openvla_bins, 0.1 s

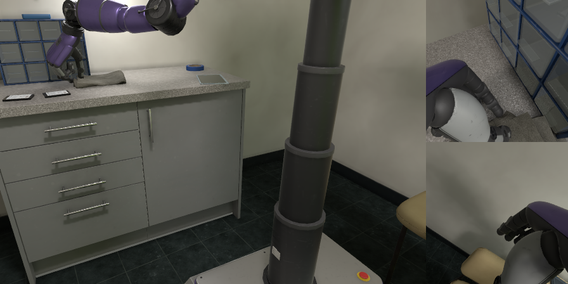R 845 -572 1109, 0 92 39, 89 -18 42, 168, tips 26 -18 216, 37 182 218, 7 183 219, -22 184 213, -49 181 180. L -688 -327 1506, 13 61 78, 87 -45 21, 9, tips 26 -58 218, 28 -110 220, 10 -76 130, -17 -70 116, -37 -69 104. Camera 1231, 0 -92 -39

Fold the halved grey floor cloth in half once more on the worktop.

128 128 128 128 128 128 255 128 128 128 128 128 128 128 128 128 128 128 128 128 128 128 129 127 128 124 124 133 6 128 127 128 128 129 128 129 128 128 128 128 128 128 128 128
